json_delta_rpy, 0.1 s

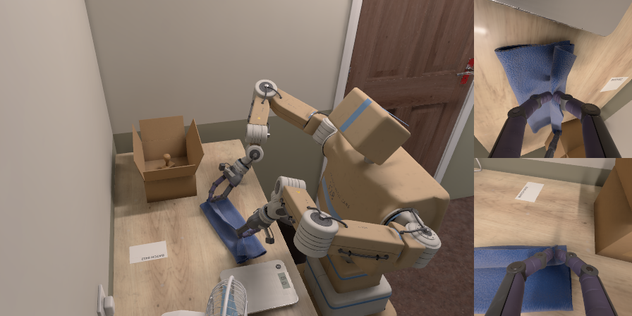R 492 -253 65, 71 15 -68, 21 -98 0, 0, tips 0 -7 146, 0 10 147. L 425 -50 58, 42 -32 -85, 90 28 34, 0, tips 0 8 146, 0 -8 146. Camera 672 838 1071, -20 -78 -59, -97 23 1

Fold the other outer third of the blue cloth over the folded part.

{"right": {"position": {"x": -4.1, "y": -0.9, "z": -5.8}, "rotation": {"roll": 0.4, "pitch": -1.1, "yaw": 0.0}}, "left": {"position": {"x": -4.2, "y": -0.8, "z": -5.5}, "rotation": {"roll": 0.0, "pitch": -0.4, "yaw": 0.0}}}
